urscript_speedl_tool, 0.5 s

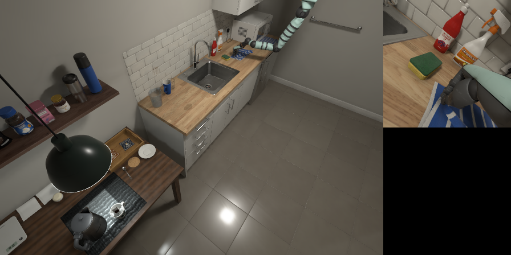R 527 1201 2182, -3 100 3, -78 -4 62, 0, tips 14 39 126, 21 48 125, 5 49 126, -11 47 122, -28 48 109. Base. Camera 1397, -1 77 64, 100 1 0

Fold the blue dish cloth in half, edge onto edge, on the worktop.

speedl(in_tool([0.019, 0.016, 0.026, -0.04, 0.00, 0.00]), a=5)
rq_move(254)
set_thumb([-0.008, -0.078, 0.029])
set_index([0.006, 0.058, 0.018])
set_middle([0.000, 0.049, 0.013])
set_ring([-0.004, 0.029, 0.000])
set_little([-0.006, 0.031, 0.003])
set_base([0.000, 0.000, 0.000])
